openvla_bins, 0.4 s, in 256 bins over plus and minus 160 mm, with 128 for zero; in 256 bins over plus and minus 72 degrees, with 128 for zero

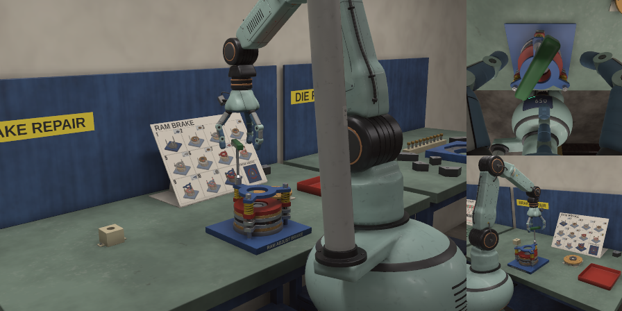R 28 -36 1305, 3 98 21, 98 -7 17, 98, tips 0 -57 147, 49 28 146, -49 28 146. Base. Camera 491, -3 -98 -21

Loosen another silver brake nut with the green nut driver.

123 127 131 128 128 128 175 128 128 127 128 128 128 128 128 128 128 128 128
